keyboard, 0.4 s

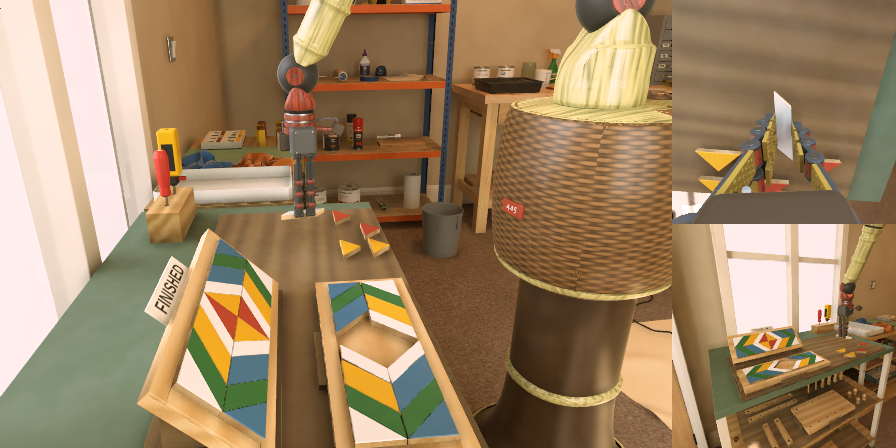R -76 366 1043, 0 100 1, -23 -1 97, 20. Base. Camera 445, 0 37 93, 100 1 0

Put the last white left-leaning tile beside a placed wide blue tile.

> d22 r1 s89 q8 x8
